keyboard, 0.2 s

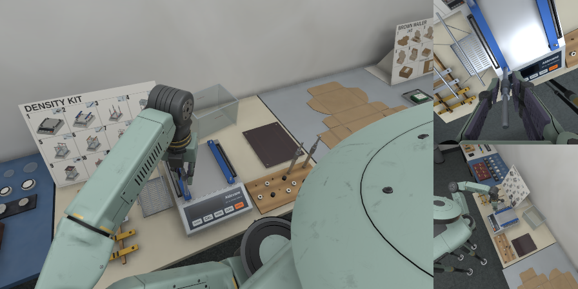R -83 528 341, 0 100 0, 100 0 -6, 23. Base. Camera 1542, 1 76 65, 100 -1 0

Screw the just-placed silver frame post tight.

> q25
